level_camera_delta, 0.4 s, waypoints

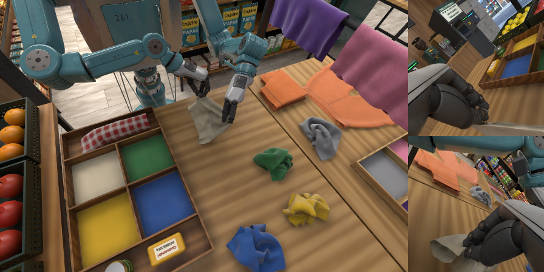R 6 487 497, 17 98 -2, 97 -17 -14, 0, tips 13 38 125, 23 46 124, 4 50 125. L 93 463 359, -10 94 -33, 28 34 90, 0, tips 15 -39 125, 23 -49 125, 3 -47 124. Base. Camera 1379, 3 85 53, 100 -4 0

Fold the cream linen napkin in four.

R521528513500505501500t504520493i496489495m500493497 L522515511500485499500t502480492i496515493m501504498 B500500500
